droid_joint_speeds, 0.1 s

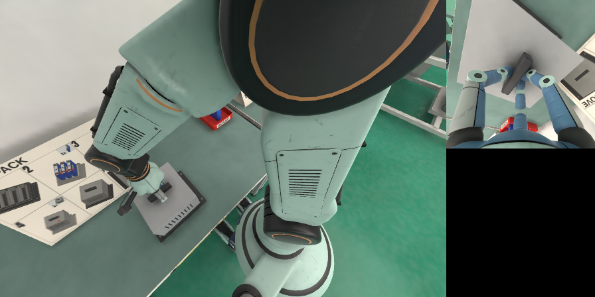R joints -35 3 124 -7 43 38, 288 210 146, 1 3 -100, 100 2 1, 7, tips 0 -22 145, 3 3 146, -6 3 145. Torso joints 216. Base. Camera 24 161 650, 39 -37 -84, -69 -72 0

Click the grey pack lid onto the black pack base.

[-0.02, -0.10, -0.05, 0.01, 0.15, -0.01, 0.82, 0.000, 0.000, 0.000, 0.000, 0.000, 0.000, 0.000, 0.000, 0.000, 0.000, 0.000, 0.000, 0.00]
